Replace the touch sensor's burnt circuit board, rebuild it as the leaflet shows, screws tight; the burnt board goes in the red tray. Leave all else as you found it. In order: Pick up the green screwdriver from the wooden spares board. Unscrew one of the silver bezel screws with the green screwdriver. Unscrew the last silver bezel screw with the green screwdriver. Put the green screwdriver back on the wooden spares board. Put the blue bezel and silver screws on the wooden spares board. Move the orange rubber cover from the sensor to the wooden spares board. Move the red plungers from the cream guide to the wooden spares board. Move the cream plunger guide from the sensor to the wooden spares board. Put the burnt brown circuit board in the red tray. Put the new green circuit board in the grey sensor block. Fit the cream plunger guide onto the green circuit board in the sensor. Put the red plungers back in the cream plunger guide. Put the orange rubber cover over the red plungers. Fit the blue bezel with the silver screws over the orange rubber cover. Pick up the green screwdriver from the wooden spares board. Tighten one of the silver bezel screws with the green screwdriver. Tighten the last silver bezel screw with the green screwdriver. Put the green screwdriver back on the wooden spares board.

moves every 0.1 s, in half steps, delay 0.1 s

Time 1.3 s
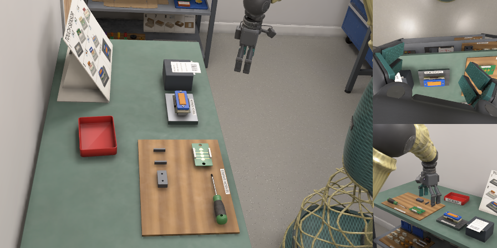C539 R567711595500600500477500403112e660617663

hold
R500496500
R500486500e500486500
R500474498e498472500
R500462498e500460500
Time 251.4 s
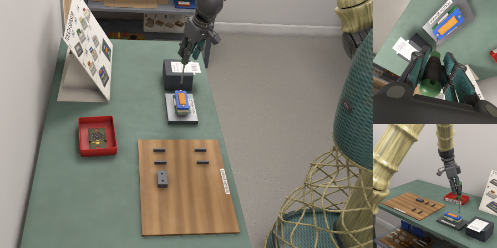C539 R518709602478596519435500424030e607584653

R507500515500396500500e518554642
R505500514500404500500e515566635
R501500512500410500500e509578627
R497502512500414500500e504584615
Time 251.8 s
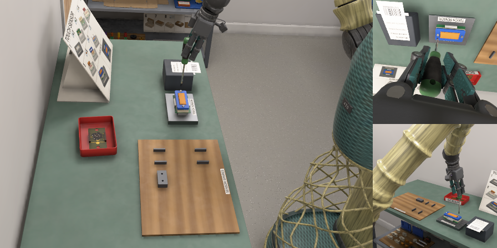C539 R519708605471596499505500400030e610598683

R495502514500416500500e501588602
R495500512500418500500e498592590
R491500509500418500500
R491500507500416500500
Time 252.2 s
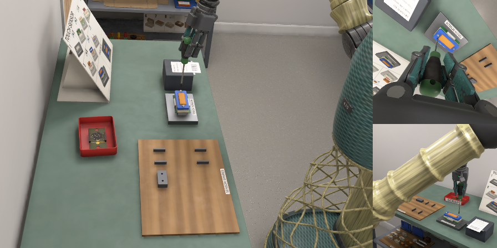C539 R518709607476596484557501418030e610613699

R490500505500416500500e481574543
R488500503500418500500e474568528
R486500503498418500500
R486500501498414500500
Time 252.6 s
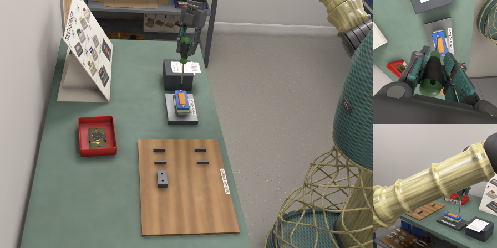C539 R515709609493596472597500475030e604631708

R486500497500412500500
R488500493500410502500e451524477
R489500491500406502500e448522470
R487500491500404500500e445516460
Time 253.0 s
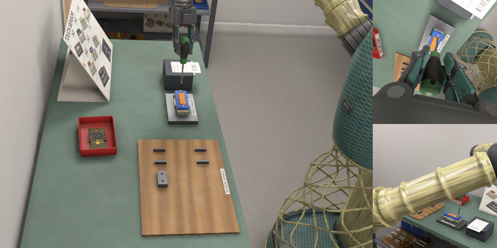C539 R512709608512596474590500543030e594637704

R487500487500400500500e441512452
R489500483500396500500e443506448
R497498480502394502500e448502446
R499498482500392502500e455502449
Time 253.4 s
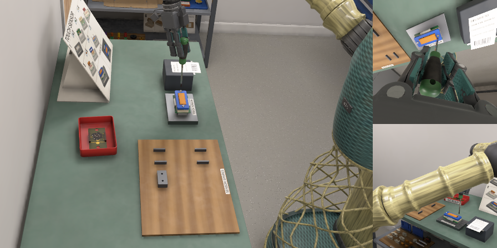C539 R510709605528596490534500594030e582639693

R499498482500388500500e461500451
R505498480500386500500e467500458
R509500481502398500500e478498470
R509500485502418500500
